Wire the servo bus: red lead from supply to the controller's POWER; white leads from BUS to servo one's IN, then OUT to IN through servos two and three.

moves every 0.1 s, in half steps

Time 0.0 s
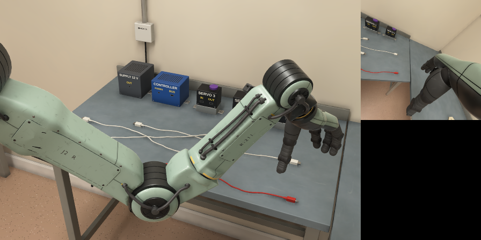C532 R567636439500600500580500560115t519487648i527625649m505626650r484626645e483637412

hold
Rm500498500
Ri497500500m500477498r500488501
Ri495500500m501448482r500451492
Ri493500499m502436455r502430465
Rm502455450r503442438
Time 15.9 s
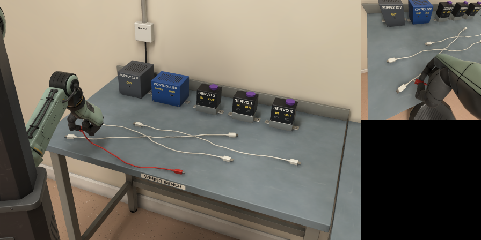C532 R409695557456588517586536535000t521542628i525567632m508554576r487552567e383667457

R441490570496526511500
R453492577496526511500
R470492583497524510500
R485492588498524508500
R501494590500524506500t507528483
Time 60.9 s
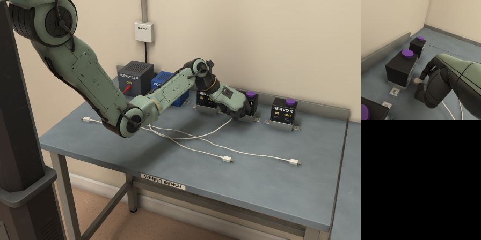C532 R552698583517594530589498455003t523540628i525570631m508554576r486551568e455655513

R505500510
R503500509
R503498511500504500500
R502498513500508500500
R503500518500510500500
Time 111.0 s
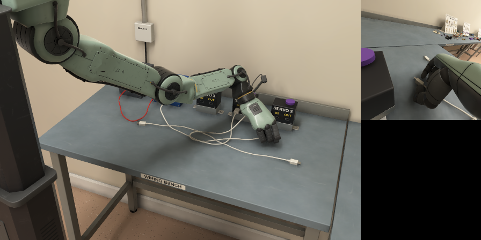C532 R582707557534594507526497404013t522534629i523579631m508552590r487548579e485637529

R497500501525516508500
R497502501524514505500
R497502501518510503500
R498502499512508502500
R500502500506504502500
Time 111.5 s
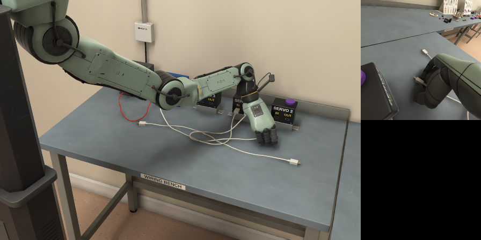C532 R581707558532592520514516402013t522534629i523579631m508552590r487548579e486639525

R500500500502502501500
hold
hold
hold
R500500508
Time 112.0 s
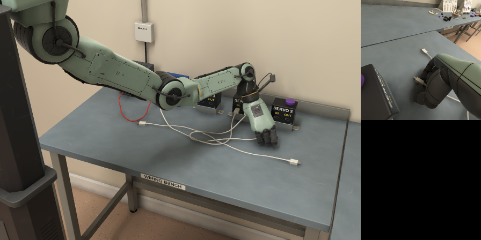C532 R581708558532592521513517402013t522534629i523579631m508552590r487548579e486639525

R500498515501500503500
R500494513
R499494510
R501492511
R501492511
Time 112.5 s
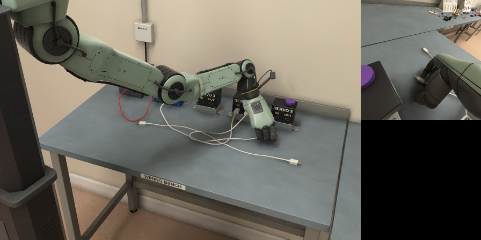C532 R581706562532593521513518402013t522534629i523579631m508552590r487548579e488635527

R499494510
R501496511
R500496513
R500498513
R499500510
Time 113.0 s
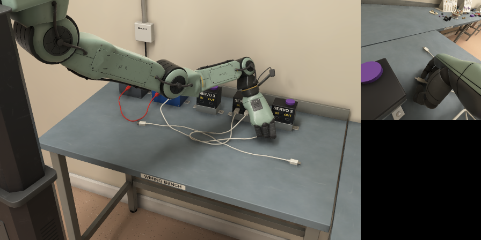C532 R581705565531593521513518402013t522534629i523579631m508552590r487548579e489632530

R499498510
R500498508
hold
hold
hold
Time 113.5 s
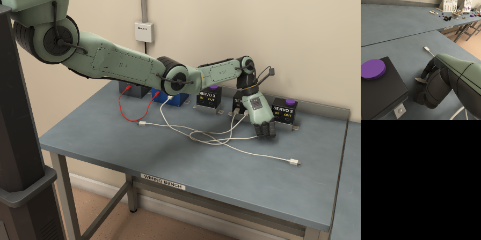C532 R581705566531593521513518402013t522534629i523579631m508552590r487548579e489630531

R502500494498498499500
R502500488498496499500t500502500i500498500
R502498482500494500500t500503500
R502496480500494500500t500507497i501493497m500500498r500500499
R502498480500494500500t499500500i500499500m499500500r500500501
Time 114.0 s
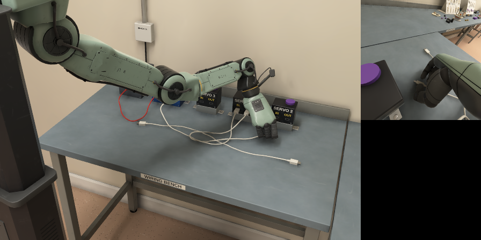C532 R581704562530593522517517403006t522539628i524574629m508552589r487548579e487636528

R502500482500494500500t500501500i500498500m500500501
R502502486t501507497i501492497m500500499r500500499
R500502492501498498500t500499500i500499500m500500501r500500499
Rt501500500i500499500m500500501
Rt499497502i499504502m500500501r500500501
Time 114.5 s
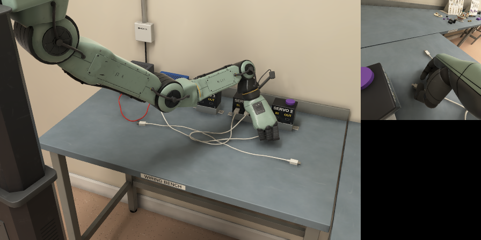C532 R582705559530592523520517404004t523539628i524572629m508552590r487548579e485640524

R500498500t500499501
hold
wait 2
R499504502
R499506502
R499506502
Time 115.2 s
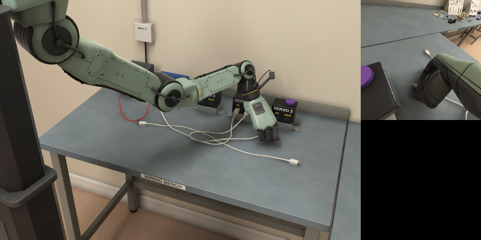C532 R582706560530592523520517404006t522539628i524574630m508552590r487548580e485640524

R499504502
R499502504
R498502506
R498502508
R498502508t499499501
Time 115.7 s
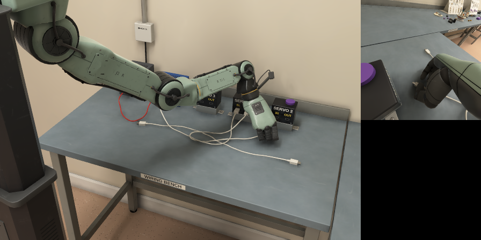C532 R581706561531592523520517404005t523539628i524574630m508552590r487548580e485639525

R500502508
R500502506t499499502
R498504506
R499508504
R499510502497500501500
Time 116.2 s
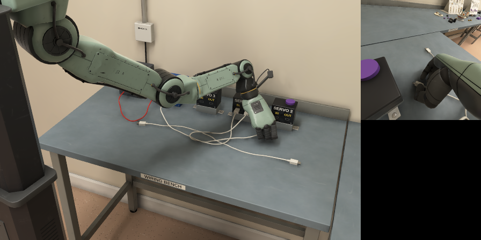C532 R581706563531592523520517404007t522537629i524574630m508552590r487548580e486638526

R499510502
R501506503496500499500t500501500
R499502502494500498500t500500499
R497504501492500498500t500500499
R499504504492500498500t500502499i500499500
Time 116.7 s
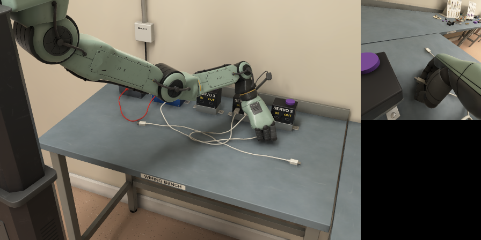C532 R581708563531593518520512403006t522538629i524574630m508552590r487548580e487635529

R501504503492500498500t500505500i500496501
R500502500492500498500
R498502499t500504500i500495500
R500500500498500499500t500498500i500497500
Rt501508495i502490494m500500498r500500498
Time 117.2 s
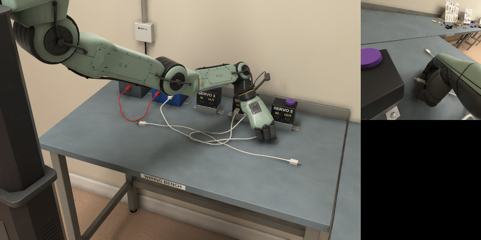C532 R581709563532594514521507402000t522542629i524569631m508552590r487548580e488630532

Rt503520488i504481487m500499496r500500496
Rt505528482i506476481
Rt504526483i505476482m500500496r500500496
Rt505527483i506474481m500500496r500500497
Rm500500496r500500497
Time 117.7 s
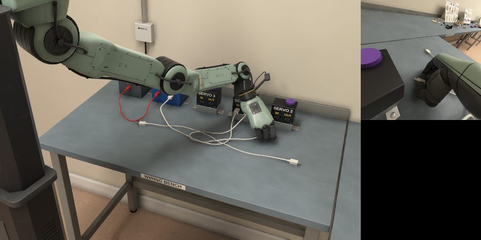C532 R581709563532594514520507402000t522544628i525569631m508552583r487549574e488630532

Ri506474481m500500496r500501497
R499496496498502499500m500500496r500501497
R499492489498504499500
R500492479500510500500m500501497r500501497
R502494467499514502500
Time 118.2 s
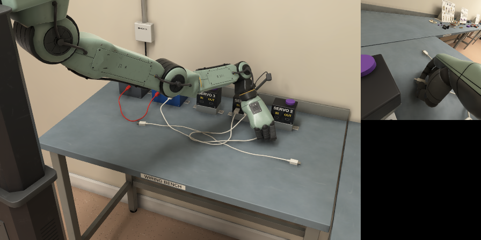C532 R581707560533594511515507401000t521544628i524569631m508552578r487550569e488631531

R502496461497516501500
R502498459498518499500m500502498r500502499
R501502463498516499500
R502504467498514499500
R501506477498510499500
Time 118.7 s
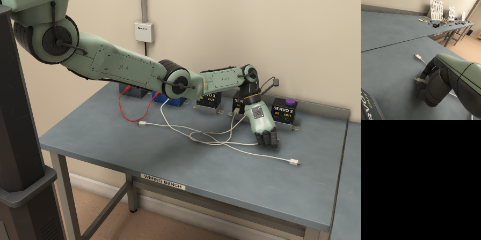C532 R581708549534594505501505400000t521544628i524569631m508555575r487552568e491631528

R500506487t504521488i505479486
R499504496499502502500t501508496i501492496
Rt500499500i500501500
R500500500500500500500
Rt500499500i500501500
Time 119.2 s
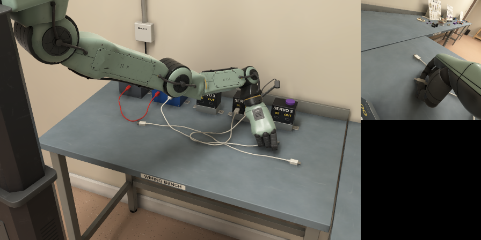C532 R581709548534594504499505400001t521543628i524570631m508555575r487552568e492630528

Rt500499500i500501500
Rt500497500i499503500
Rt500492500i499507499m500499504r500498503
Rt501491500i499508499m500499507r500497507
Rt501495500m500500507r500497508
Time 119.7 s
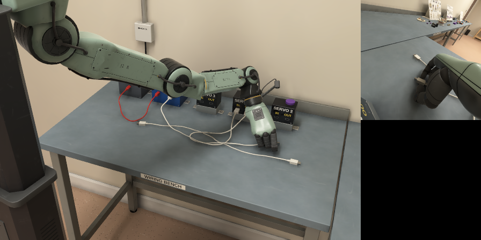C532 R581709548534594504499505400012t522534628i523578631m508553581r487549573e492630528

Rt501499501i500502500m500500507r500499507
Rm500499506r500499505
Rm500499505r500500503
Rm500499504
Rm500500502r500500501
hold
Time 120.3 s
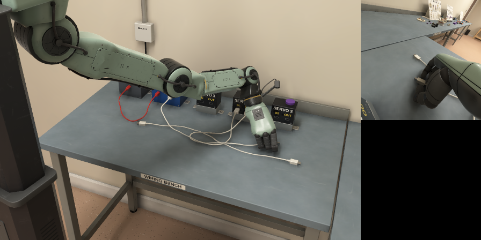C532 R581709548534594504499505400012t522534629i523579631m508552589r487548579e492630528

hold
R499500496
R499500489
R500500487
R501496490
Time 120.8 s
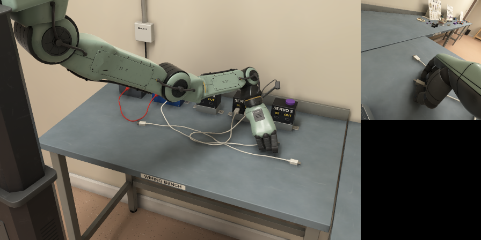C532 R581709546534594504499505400012t522534629i523579631m508553589r487548580e491633526

R501494490
R499494489
R499492491
R499494491500502500500
R499496489502502501500
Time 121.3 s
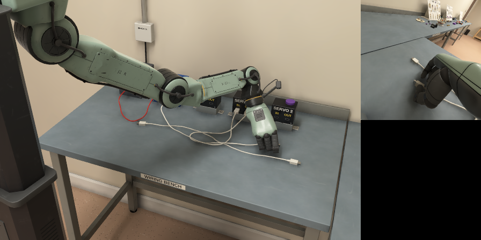C532 R581707543534594504499505400012t522534629i523579631m508553589r487548580e489637524

R499496489504502499500
R499498489506504500500
R497502489508504500500t500501500i500498500
R500500494509504499500t500502500
R499502497511506499500t500505498i500496498m500500499r500500499
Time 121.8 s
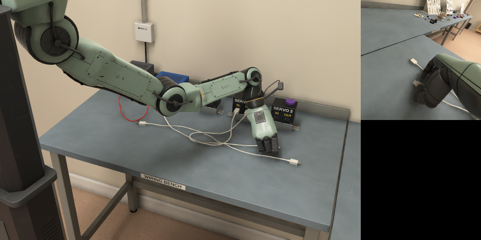C532 R581707541535593510495512401010t522536629i523577631m508553589r487548580e487641520

R499502497509506499500m500500498r500500498
R499502496506504500500i500496499m500500497r500500497
R501498496t500499501i500499501m500500501r500500501
R501496498502500501500t501503499i501496499m500500501r500500501
Rt502514494i503486493m500500499r500501499
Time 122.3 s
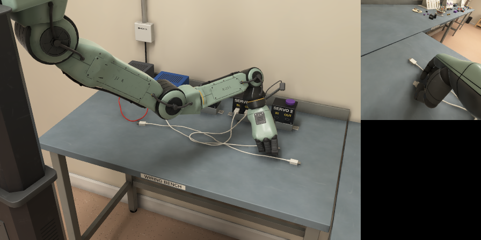C532 R581707541535593513493517402003t523540627i525572629m508552588r487548579e487643518

Rt500500501i500501501m500500501r500500501
Rt499495503m500500502
hold
hold
R497500501
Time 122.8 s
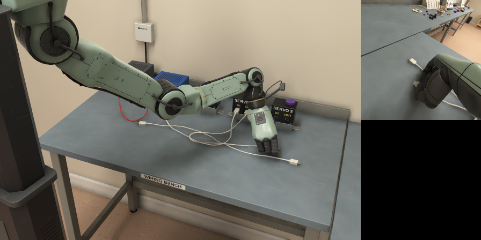C532 R581707541535593513493517402006t522539629i524574630m508552590r487548580e487643518

R493500502 B502500498
R490500499 B505500494
R488500498500498500500 B507500490
R485502500 B509500488
R479502500500496500500 B511500485
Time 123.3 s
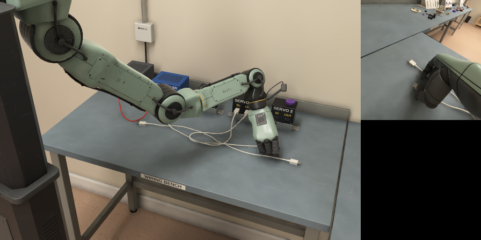C532 R582707539535593513491517402006t522539629i524574630m508552590r487548580e487646518

R474500504 B512500483
R470500508500496500500 B514500481
R467500511500494500500 B515500481
R466502515500492500500 B515500480
R466502517500492500500 B515500480
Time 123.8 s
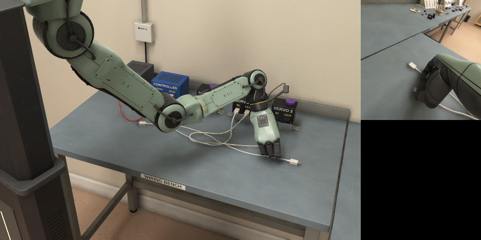C532 R583707536536593513490517402006t522539629i524574630m508552590r487548580e487654517

R465500518500492500500 B514500481
R466500521500494500500 B513500483
R468500522500494500500 B512500485
R471500520499494502500 B510500487
R477500520499494502500 B508500489
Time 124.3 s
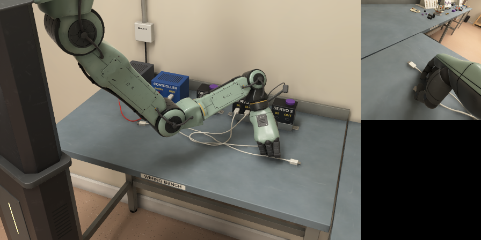C532 R582707537535593512490517402006t522539629i524574630m508552590r487548580e487659518

R481500519500494500500 B506500493
R486500517 B503500497
R490500518500496500500
R493498515
R495498511
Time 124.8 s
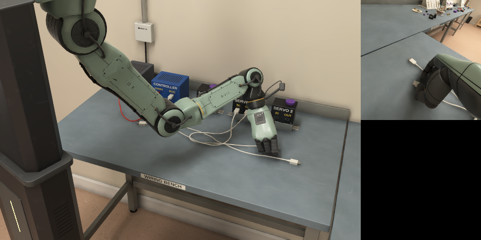C532 R581706541535593513493517402006t522539629i524574630m508552590r487548580e486660520

hold
hold
hold
hold
R499500496496496499500
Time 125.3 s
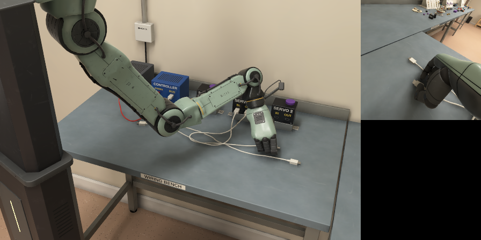C532 R580706542535593513493517402006t522539629i524574630m508552590r487548580e486660520

R499500491492490500500
R499500491487486500500
R500500492482484498500
R502500494479482500500
R503498497477480499500
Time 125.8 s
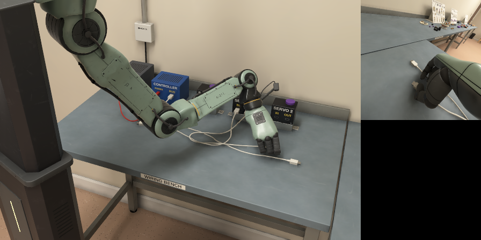C532 R580706539534594504508501400006t522539629i524574630m508552590r487548580e483661520

R503496497478480497500
R503496499478480495500
R502496501479482493500
R501498503481484494500t500503500i500498500
R501498504485488495500t500506500i500495500
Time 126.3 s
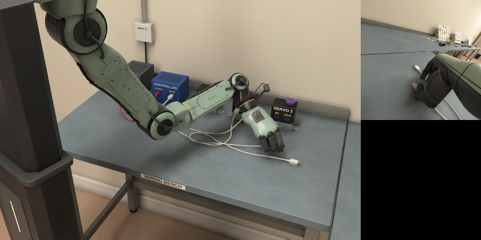C532 R581705538537592492525481405004t522540629i524573631m508552590r487548580e479663521

R498500506489494496500t500506500
R498502506t500499500i500499500
R500502506t501506497i501494497m500500498r500500499
R500500508t500499500i500499500m499500500r499500500
R500500508t500501499i500498499m499500500r499500500
